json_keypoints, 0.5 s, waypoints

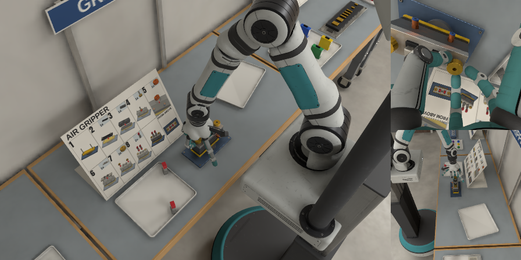R 433 91 107, 8 -10 -99, 58 81 -4, 31, tips 0 -23 146, 112 -36 129, 14 19 147, -14 19 146, -109 -36 132. Base. Camera -55 656 1217, 38 -44 -81, -74 -67 1
{"arm": {"points": [423.5, 102.4, 226.5, 418.0, 69.9, 108.3, 447.5, 111.4, 106.5], "thumb": [0.0, -23.1, 146.2], "index": [112.4, -36.3, 129.4], "middle": [14.0, 19.0, 146.6], "ring": [-13.8, 19.2, 146.4], "little": [-109.3, -35.5, 132.4]}, "base": [0.0, 0.0, 0.000]}

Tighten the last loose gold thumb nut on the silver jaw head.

{"arm": {"points": [423.8, 102.9, 229.3, 421.8, 75.1, 110.9, 444.5, 107.1, 109.5], "thumb": [0.0, -22.1, 146.6], "index": [112.5, -37.0, 128.9], "middle": [8.0, 9.9, 146.9], "ring": [-11.4, 15.5, 145.9], "little": [-112.4, -36.6, 128.6]}, "base": [0.0, 0.1, 0.000]}
